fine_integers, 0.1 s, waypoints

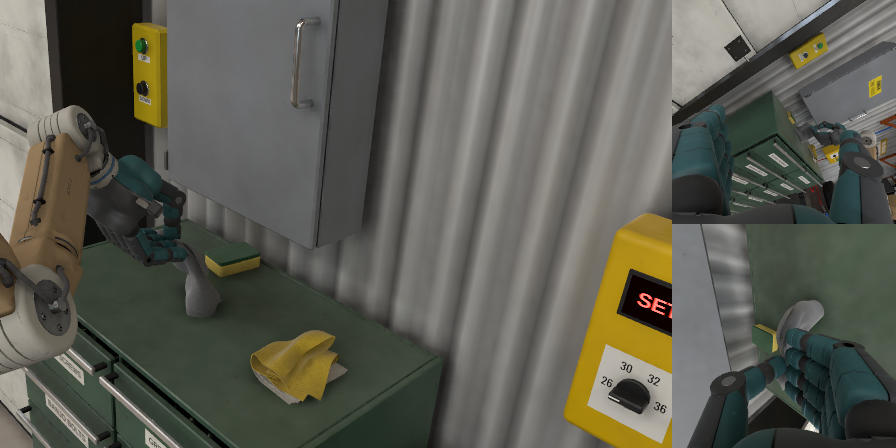R 571 -468 133, 48 -43 -76, -53 55 -65, 0, tips 0 -10 177, 43 13 182, 14 13 182, -14 13 182, -43 13 182. L 646 133 100, 42 -91 -3, -44 -23 87, 156, tips 0 96 180, 43 -93 184, 14 -93 184, -14 -93 184, -43 -93 184. Camera -474 -667 634, 91 -8 -40, -4 -99 9
57084,-46775,13281,-10328,24923,-8943,0,0,-1018,17665,4273,1289,18218,1424,1291,18218,-1424,1291,18218,-4273,1288,18217,64569,13288,10013,16492,-728,7397,15640,0,9649,18027,4273,-9296,18357,1424,-9296,18357,-1424,-9296,18357,-4273,-9296,18357

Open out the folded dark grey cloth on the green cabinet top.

55683,-45250,12109,-10357,25086,-8294,0,0,-488,17439,4273,995,18123,1424,998,18107,-1424,999,18107,-4273,994,18123,64645,13338,9986,16501,-719,7391,15640,0,9536,18024,4273,-9201,18353,1424,-9201,18353,-1424,-9201,18353,-4273,-9201,18353
